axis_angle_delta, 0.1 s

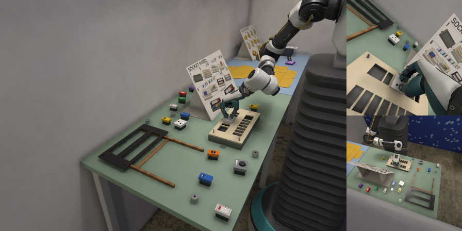R 175 -425 68, 0 0 -100, 0 -100 0, 10, tips 15 34 124, 24 59 125, 6 60 125, -10 40 66, -21 39 60. Base. Camera 1095 -118 599, -72 -49 -48, -55 84 -4

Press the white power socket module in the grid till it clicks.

position: 0.0 0.0 -0.1; gripper: 1.0; thumb: 0.0 0.0 0.0; index: 0.0 0.0 0.0; middle: 0.0 0.0 0.0; ring: 0.0 0.1 -0.1; little: 0.0 0.0 0.0
